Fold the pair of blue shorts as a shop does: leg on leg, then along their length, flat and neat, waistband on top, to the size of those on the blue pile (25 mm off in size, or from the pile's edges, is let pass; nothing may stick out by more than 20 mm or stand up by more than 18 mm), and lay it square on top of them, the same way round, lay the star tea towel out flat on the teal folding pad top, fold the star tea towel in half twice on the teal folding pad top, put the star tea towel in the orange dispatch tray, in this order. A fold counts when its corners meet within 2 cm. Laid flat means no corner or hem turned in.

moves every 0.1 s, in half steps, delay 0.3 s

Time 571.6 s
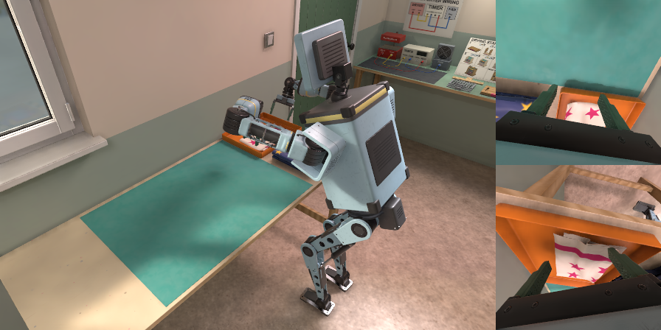C535 R545752734466586462591521465103e621701703 L499738640490599509428486568077e484666562

R496504501516472501500
R496504501517472503495
R496502501517472503500
R497502503516474501495
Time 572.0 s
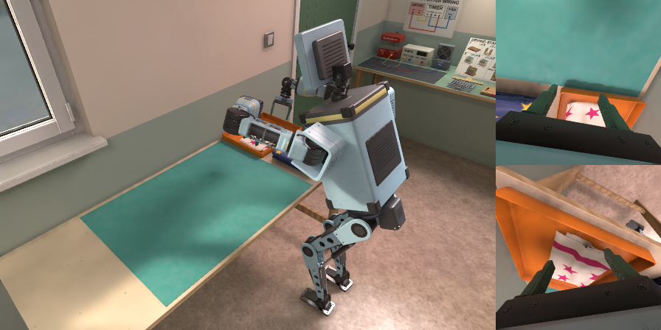C535 R544753734472590465596525487092e617699702 L499738640490599509428486568077e484666563

R497502503516474501500
R497502503516472501495
R496502504516472501500
R494502503516472501495
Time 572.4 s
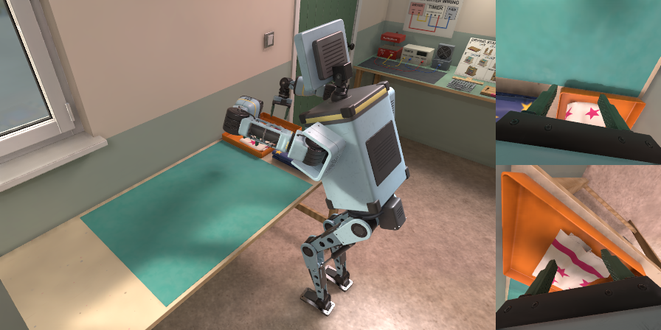C535 R543754735477593471596527510082e615698702 L499738640490599509428486568077e484666563

R496502501514472503500
R496502501514472503495
R496502504516474501500
R494502503517474503494
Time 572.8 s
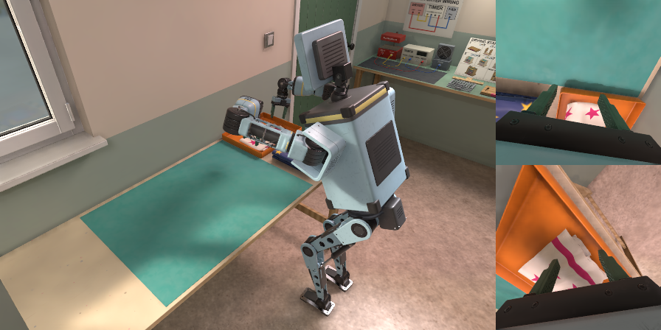C535 R542754735481596478591525533072e614698701 L499738640490599509428486568077e484666563

R494502503517472503500
R497504503516474501500
R496502501511480500500
R497502500507486501500
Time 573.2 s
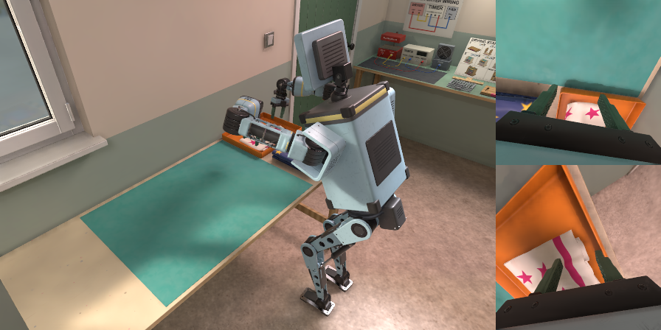C535 R541755736483597486582522554061e615697701 L499738640490599509428486568077e484666563

hold
R500500500500498500503
R500500500500500500500
R499500499500500500495
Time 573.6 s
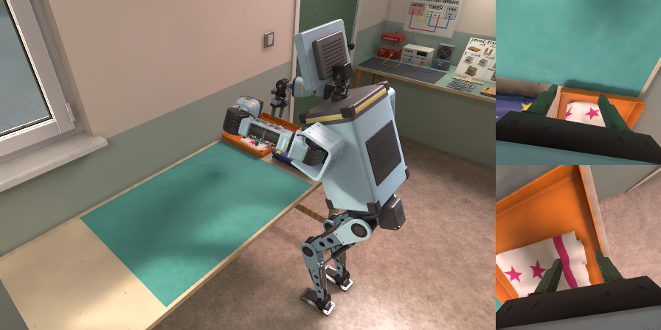C535 R540755736484598491573518566061e615697702 L499738640490599509428486568077e484666562

R500500500
hold
hold
hold
